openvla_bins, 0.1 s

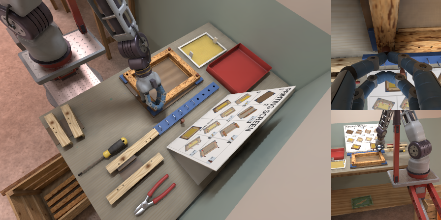R -35 -25 686, 27 73 63, 76 -56 33, 0, tips 18 -5 145, 18 10 147, -18 5 145, -18 -4 145. Base. Camera 1505, 10 -43 -90

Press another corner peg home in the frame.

128 128 128 128 128 128 0 128 128 128 128 128 128 128 128 128 128 128 128 128 128 128
